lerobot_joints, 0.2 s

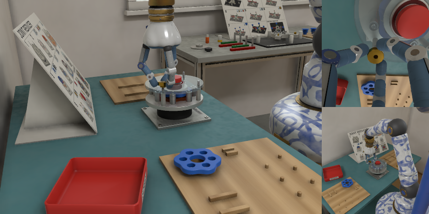R joints 7 19 -8 102 3 58 -165, 490 -101 117, 1 0 -100, -86 51 0, 25, tips 0 -20 146, 21 -2 145, -10 18 145. Torso joints 461. Base. Camera 758 666 361, -30 -88 -36, -94 33 -3
{"j1.pos": 7.1, "j2.pos": 19.4, "j3.pos": -7.5, "j4.pos": 102.3, "j5.pos": 3.2, "j6.pos": 58.2, "j7.pos": -165.4, "grip.pos": 17, "thumb_x.pos": 0.0, "thumb_y.pos": -20.1, "thumb_z.pos": 146.2, "index_x.pos": 20.7, "index_y.pos": -1.6, "index_z.pos": 145.2, "middle_x.pos": -9.9, "middle_y.pos": 17.6, "middle_z.pos": 145.0, "t1.pos": 460.7, "forward.pos": 0.0, "left.pos": 0.0, "turn_left.pos": 0.0}

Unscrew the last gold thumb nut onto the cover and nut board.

{"j1.pos": 1.0, "j2.pos": 19.9, "j3.pos": -14.9, "j4.pos": 102.4, "j5.pos": 6.0, "j6.pos": 58.1, "j7.pos": -142.1, "grip.pos": 23, "thumb_x.pos": 0.0, "thumb_y.pos": -24.8, "thumb_z.pos": 146.2, "index_x.pos": 23.6, "index_y.pos": 5.4, "index_z.pos": 145.7, "middle_x.pos": -17.0, "middle_y.pos": 18.7, "middle_z.pos": 145.6, "t1.pos": 461.3, "forward.pos": 0.0, "left.pos": 0.1, "turn_left.pos": 0.0}
